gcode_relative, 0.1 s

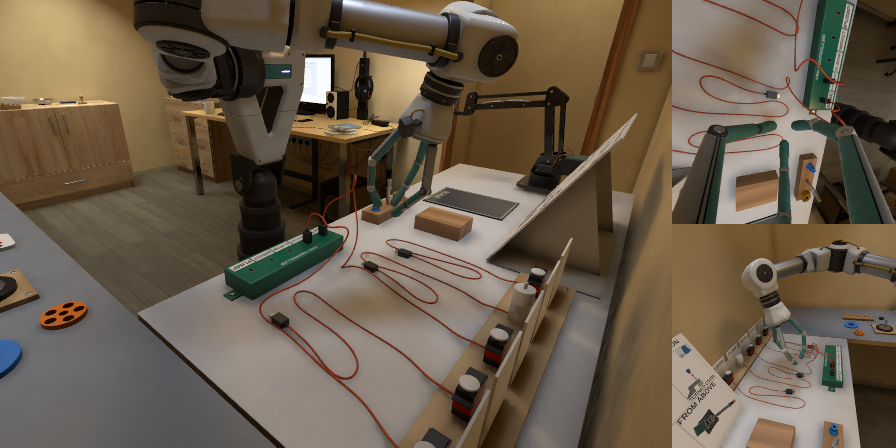R 499 -94 122, -34 1 -94, -86 41 31, 27, tips 0 -19 199, 17 10 199, -17 10 199. Camera 822 -641 358, -58 71 -40, 77 64 1

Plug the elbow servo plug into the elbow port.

G91 G1 X6.9 Y11.3 Z-7.2 A-2.4 B1.8 C-3.1 S26.5
